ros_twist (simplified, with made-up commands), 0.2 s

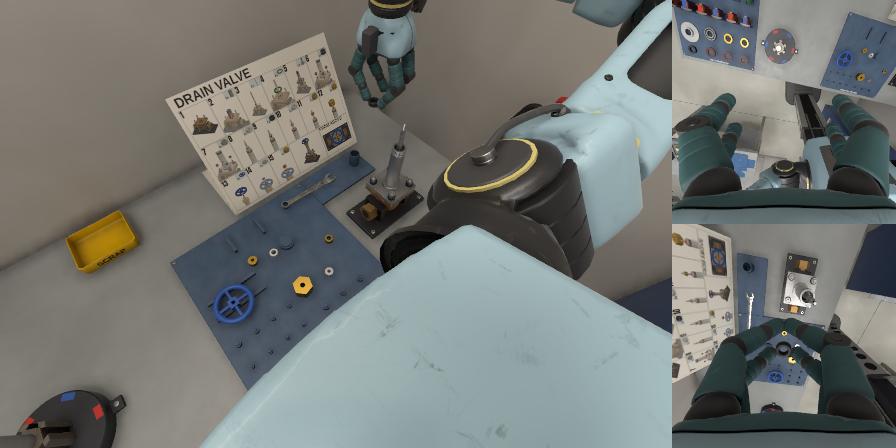R 329 -484 331, 0 -6 -100, -100 4 0, 0, tips 19 -6 130, 19 7 131, -19 15 131, -19 -17 131. L 394 239 580, 0 0 -100, 0 -100 0, 100, tips 19 58 131, 19 -58 131, -19 -58 131, -19 58 131. Base. Head -52 58. Camera 95 -56 668, 33 -42 -85, -79 -61 0

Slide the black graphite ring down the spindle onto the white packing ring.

right_twist: {linear: {x: -0.117, y: -0.110, z: -0.035}, angular: {x: 0.00, y: 0.00, z: 0.00}}
right_gripper: {position: 0.000}
right_thumb: {thumb_x: 0.000, thumb_y: 0.000, thumb_z: 0.000}
right_index: {index_x: 0.000, index_y: 0.000, index_z: 0.000}
right_middle: {middle_x: 0.000, middle_y: 0.000, middle_z: 0.000}
right_ring: {ring_x: 0.000, ring_y: 0.000, ring_z: 0.000}
left_twist: {linear: {x: 0.000, y: 0.000, z: 0.000}, angular: {x: 0.00, y: 0.00, z: 0.00}}
left_gripper: {position: 0.100}
left_thumb: {thumb_x: 0.000, thumb_y: 0.000, thumb_z: 0.000}
left_index: {index_x: 0.000, index_y: 0.000, index_z: 0.000}
left_middle: {middle_x: 0.000, middle_y: 0.000, middle_z: 0.000}
left_ring: {ring_x: 0.000, ring_y: 0.000, ring_z: 0.000}
cmd_vel: {linear: {x: 0.000, y: 0.000}, angular: {z: 0.00}}
head: {pan: 0.00, tilt: 0.00}
